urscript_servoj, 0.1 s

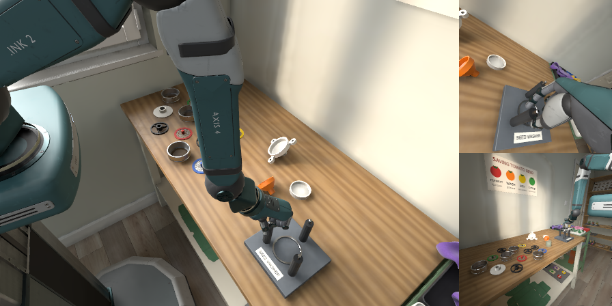R joints 24 56 120 -34 0, 499 -181 105, 0 0 -100, 91 -41 0, 1, tips 1 35 125, 28 57 125, 7 45 70. Torso joints 823. Camera 259 -436 718, 30 62 -72, 90 -43 0
servoj([0.4236, 0.9800, 2.1024, -0.5866, -0.0009])
rq_move(252)
set_thumb([0.001, 0.035, 0.125])
set_index([0.028, 0.057, 0.125])
set_middle([0.007, 0.045, 0.070])
set_torso([0.823])

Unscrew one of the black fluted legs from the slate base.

rq_move(234)
set_thumb([0.003, 0.029, 0.125])
set_index([0.026, 0.063, 0.125])
set_middle([0.007, 0.045, 0.069])
